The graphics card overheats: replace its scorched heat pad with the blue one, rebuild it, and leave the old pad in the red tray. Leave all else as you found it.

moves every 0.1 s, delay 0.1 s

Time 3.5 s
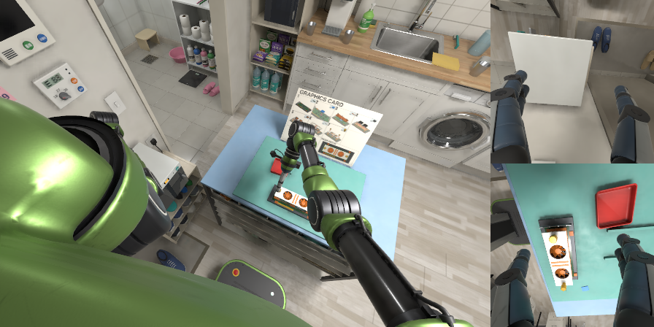C558 R550701358500600500548500588126t500425646i512574647m488574647e558623290 L367696369500600500452500412126t500575645i512426647m488426647e428639314

hold
hold
hold
hold
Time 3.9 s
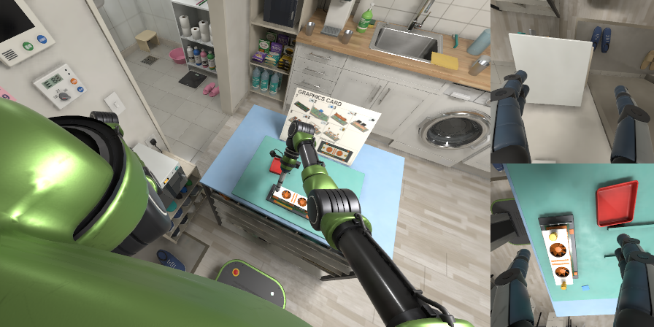C558 R549701359500600500548500588126t500425646i512574647m488574647e557622291 L367696370500600500452500412126t500575645i512426647m488426647e426638316

hold
hold
hold
hold
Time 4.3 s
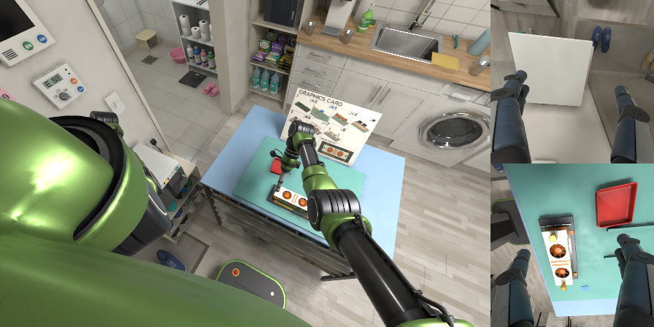C558 R549701359500600500548500588126t500425646i512574647m488574647e557622290 L367696370500600500452500412126t500575645i512426647m488426647e427638315

hold
hold
hold
hold
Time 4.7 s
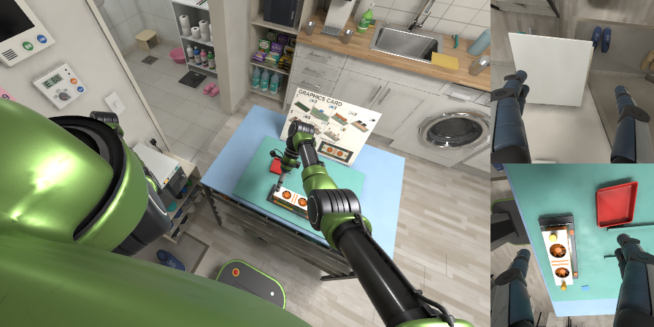C558 R549701359500600500548500588126t500425646i512574647m488574647e558622290 L367696370500600500452500412126t500575645i512426647m488426647e427638315

hold
hold
hold
hold
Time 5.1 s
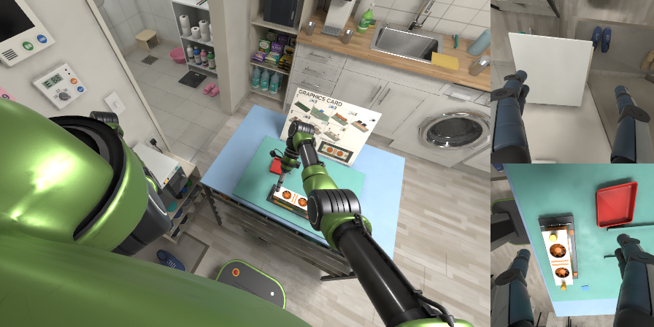C558 R549701359500600500548500588126t500425646i512574647m488574647e557622291 L367696370500600500452500412126t500575645i512426647m488426647e426638315

hold
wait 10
R502499501500503500500t500501500i500499500m500499500 L512500497502501501500t500498500i500502500m500502500
R503500504500507500500t500505502i500496501m500496501 L526501496505502503500t500495502i500504502m500504502
R506500505500512500500t500503500i500497500m500497500 L546503493508502504500t500497500i500503500m500503500
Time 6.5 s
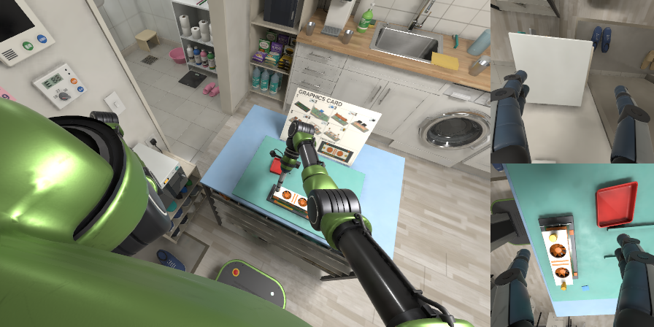C558 R549702359500600500549500587126t500426646i512573647m488573647e558620292 L369696370499600501452501412126t500574646i512427647m488427647e430641313

R508501501500516500500t500507503i500495502m500495502 L560504492511502505500t500494502i500505501m500505501
R511502494501521500500t500517504i500488503m500488503 L572505490513501505500t500485504i500512503m500512503
R513502488501525500500t500504499i500497499m500497499 L578506490516501505500t500495499i500504499m500504499
R514503480501530500500t500504498i500496499m500496499 L581506489517498502500t500495500i500501500m500501500
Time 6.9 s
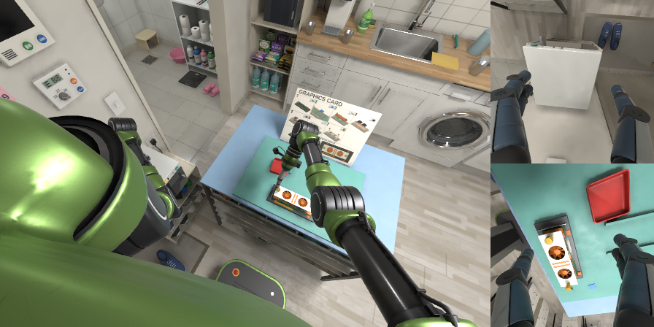C558 R552702360500600500566500575111t500437649i512565649m488565649e561625287 L389698367493599514450509414112t500564649i512435649m488435649e446652297

R516503477500533500500t500499499i500500499m500500499 L582506489518496499500t500497500i500503500m500503500
R516505475500537500500t500497498i500501499m500501499 L582507489518493496500t500503498i500499499m500499499
R517505477500539500500t500505499i500494499m500494499 L581507490518490493500t500495498i500508499m500508499
R517505479500540501500t500507498i500491499m500491499 L581508490516488490500t500495497i500507498m500507498
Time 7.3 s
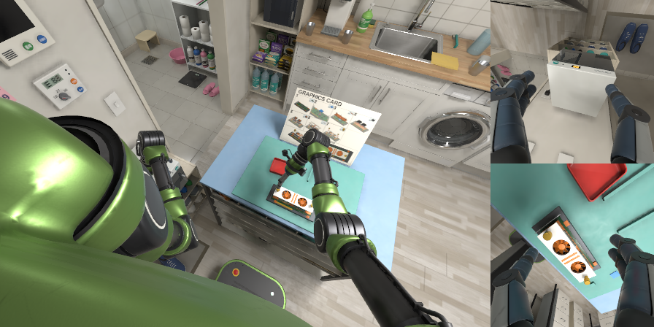C558 R557704353501600500590500543111t500436647i512564648m488564648e563638274 L416700365492594534454527415109t500563647i512437648m488437648e457657277

R518505480501540501500t500509499i500490499m500490499 L581507491514486488500t500491499i500509499m500509499
R518505482501540500500t500510499i500490499m500490499 L582507491511484485500t500491499i500510499m500510499
R517505482500541500500t500506500i500496500m500496500 L582507491509482484500t500493500i500505500m500505500
R517505484500541500500t500517500i500487501m500487501 L582507491505480482500t500497500i500502500m500502500
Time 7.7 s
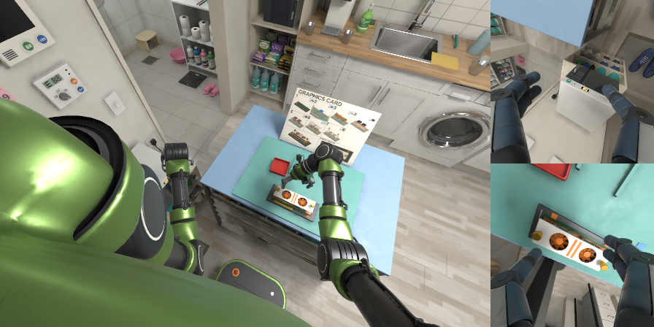C558 R563706347500600500600500497088t500447645i512552646m488552646e565647260 L444702362497588548474546415088t500553645i512448647m488448647e460657264

R516505484500541500500t500505500i500494500m500494500 L582508492502479482500t500494500i500505500m500505500
R516505485501540500500t500510492i500488492m500488492 L582508492497479482500i500509498m500509498
R516505485501540500500t500505499i500496499m500496499 L582507493493480483500t500491495i500512493m500512493
R516505486500540500500t500502496i500497496m500497496 L582507494489481484500t500490494i500508496m500508496
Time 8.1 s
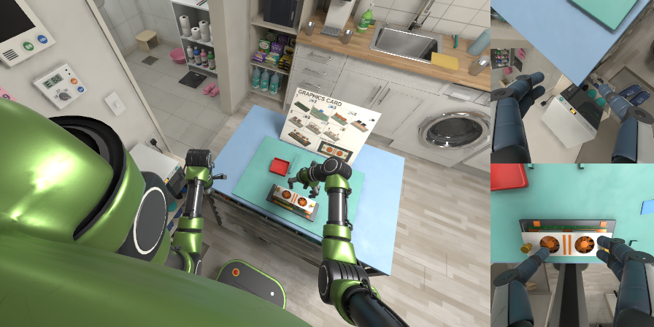C558 R568708342500600500587500450066t500458643i512541644m488541644e564652248 L472705359502587549505549413075t500547645i512455646m488455646e458657262

R516504486500540499500t500507489i500493489m500493489 L582506494486482486500t500487497i500507501m500507501
R515504486500539499500t500507493i500494496m500494496 L582507494483484489500t500498496i500502496m500502496
R514504487501537499500t500509498i500493499m500493499 L582506494481487492500t500494489i500508488m500508488
R512504488501534500500t500503494i500497494m500497494 L583506495479490495500t500494489i500508487m500508487
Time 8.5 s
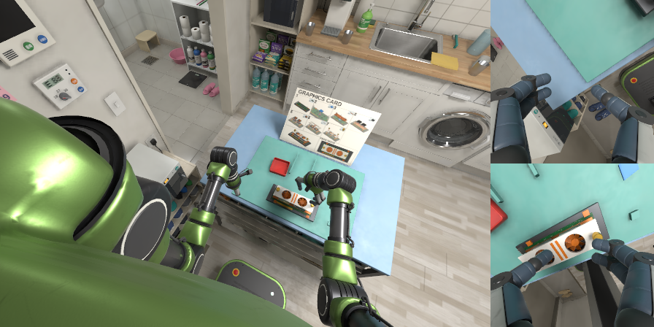C558 R573709337500600499554499416052t500466635i512535637m488534637e562655238 L500708356505593535530532410057t500537640i512463642m488463642e461657274

R511503489501530500500t500506494i500492492m500492492 L583506495479493498500t500498498i500500501m500500501
R509502491500525500500t500506493i500493492m500493492 L579505495481496501500t500490496i500505499m500505499
R508502492500520499500t500499499i500502500m500502500 L572504495483498502500t500498498i500503498m500503498
R506501494500515499500t500511495i500492497m500492497 L559503496486500503500t500493496i500509494m500509494
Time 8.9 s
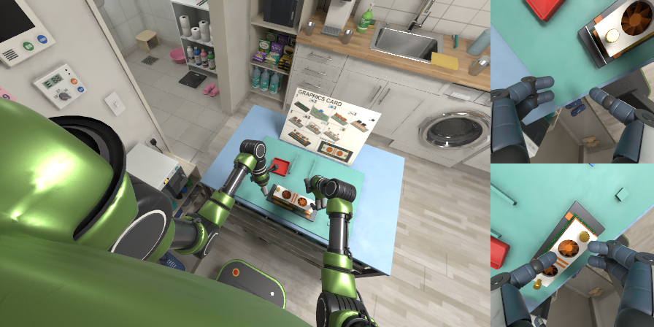C558 R577710334499600500522500402038t500472630i512527631m488527631e560656232 L527710353503599513538511408044t500529632i512469635m488469635e474654291

R504501495500511499500t500503499i500498499m500498499 L544502498488501503500t500499497i500502496m500502496
R501500497500507500500t500510495i500492496m500492496 L526501499t500489495i500508496m500508496
Rt500498502i500500501m500500501 Lt500497499i500502499m500502499
R499499499i500500501m500500501 Lt500494498i500506499m500506499
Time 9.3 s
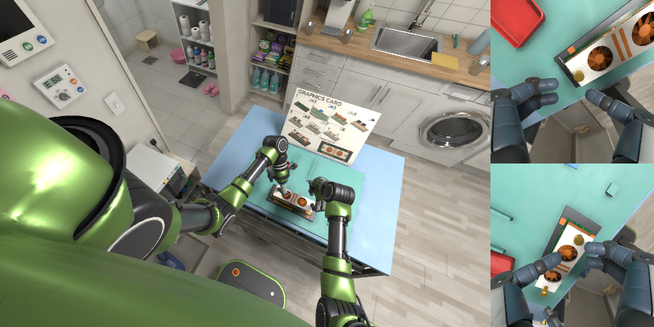C558 R578711332500600500509500400027t500479627i512523629m488523629e559656231 L541711351499600501537501407030t500523627i512476629m488476629e482650299

Lt500504503i500499502m500499502
hold
hold
hold
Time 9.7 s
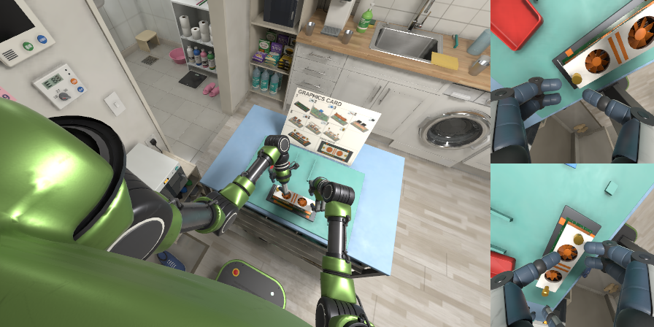C558 R578711333500600500509500400031t500475630i512524631m488524631e560656231 L542711352500600500537500407031t500525629i512477631m488477631e482650300

R503506497 L502505496500503500500
R505512494t500501500 L504511493500506500500t500499500i500501500m500501500
R505518493t500503498i500498499m500498499 L505517492500507500500t500497499i500502499m500502499
R503519494t500503500i500497500m500497500 L504518493500506500500t500497500i500504500m500504500
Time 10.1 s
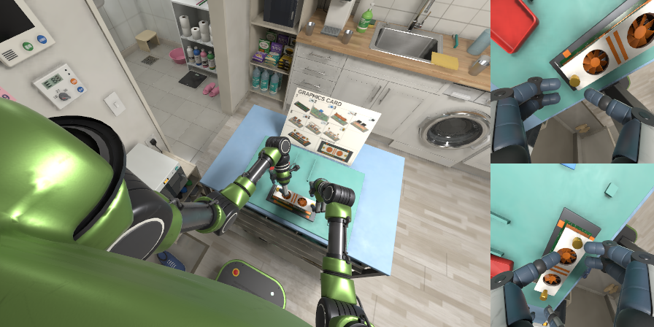C558 R580714331500600500509500400031t500476629i512524630m488524630e560656230 L543714350500600500532500405030t500524629i512477631m488477631e483649300

R502519496t500502499i500498499m500498499 L502518495t500498499i500502499m500502499
R501517497t500504498i500496499m500496499 L500516497t500495498i500504499m500504499
R500512499t500502500i500498500m500498500 L499512499t500499500i500501500m500501500
R499507499t500502500i500498500m500498500 L499508499t500497499i500502500m500502500
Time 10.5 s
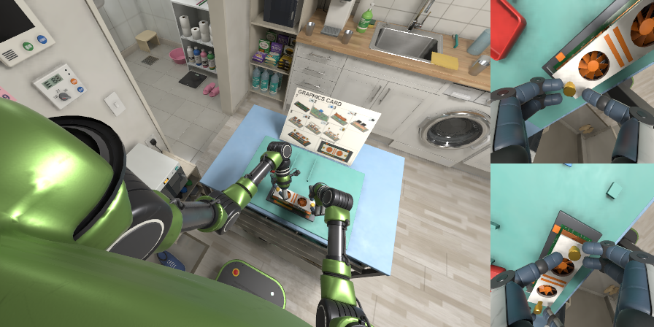C558 R580721331500600500509500400023t500480628i512520630m488520630e560656230 L543720349500600500529500404023t500520628i512481630m488481630e484649300

R499503499500503500500t500501502i500498501m500498501 L500504499500503500500t500499502i500502501m500502501
R499501499500502500500t500503501i500496501m500496501 L500501499t500496501i500504501m500504501
R499500499500485500500t500504501i500496501m500496501 L500499500500485500500i500504500m500504500
R499500499500463500500t500505500i500495500m500495500 L500499500500463500500t500495500i500505500m500505500
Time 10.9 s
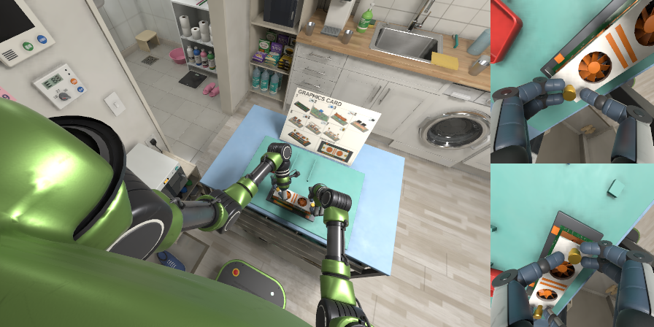C558 R580722330500600499511499401018t500482629i512517631m488517631e560656230 L544721349500600500530500405017t500517629i512483631m488483631e484649300

R498499499500443500500t500505500i500495500m500495500 L500499500500443500500t500495500i500505500m500505500
R498499499501432500500t500505500i500495500m500495500 L501500500500433500500t500495500i500505500m500505500
R498498499501427501500t500499500i500495500m500495500 L501499500501428499500t500499500i500505500m500500499
R498498498501425501500t500501499i500499499m500499499 L501499500501425499500t500498498i500501499m500502498
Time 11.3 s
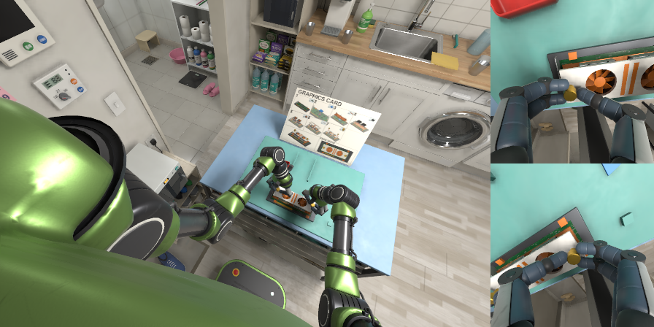C558 R580722330501600499575499433010t500486630i512513631m488512631e564655238 L544722350498600500586501449010t500514630i512488631m488486631e476653292

R499499498500427501500t500505497i500497498m500497498 L500499500501427499500t500494496i500503498m500505497
R499499498500430501500t500510494i500494496m500496497 L500499500501430499500t500490494i500505497m500509496
R499498499499439501500t500506497i500496498m500497499 L500499500501440499500t500494497i500504498m500505498
R499498499499457501500t500499500i500499500m500500501 L501498500502458499500t500500501i500501500m500499500
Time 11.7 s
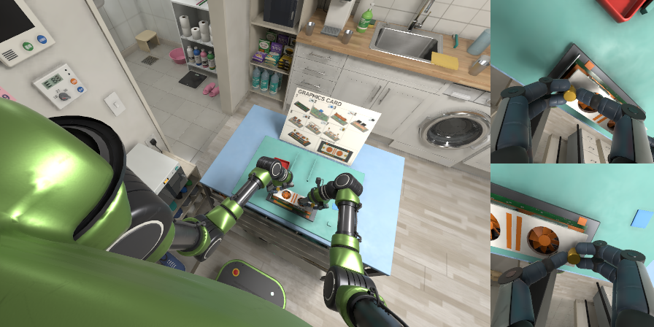C558 R579722329501600501599499510008t500487629i512513630m488511630e568651250 L544722350499600499595502530007t500512629i512489630m488487630e470656282

R499498499499484500500t500496501i500501501m500502501 L501498499502484499500t500503501i500498501m500497501
R500498500499517500500t500495501i500503501m500503501 L501499498501516499500t500504500i500497500m500496500
R500499500500543500500t500495501i500503500m500504500 L500499497500542500500t500505500i500497500m500497500
R500499501500561499500t500498500 L500500497500561500500
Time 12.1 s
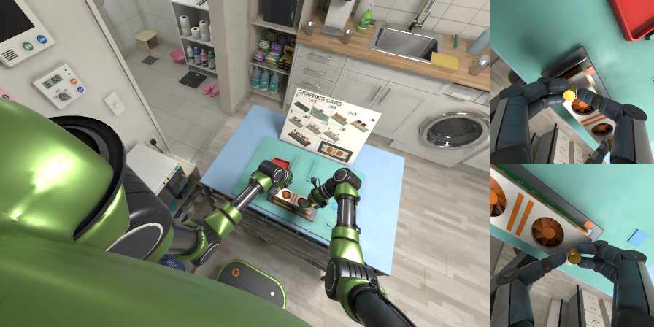C558 R580721330500600500600500506015t500482630i512515632m488514631e568651250 L544722350499600499596501527014t500516629i512486631m488483631e470656282

R500500501500569500500 L501499497500570500500i500498500m500501500
R500499501500573500500i500501500m500502500 L500499498500574499500m500501500
R501499500501575500500 L500498498500575499500
R501499500501573500500 L499498498499573499500
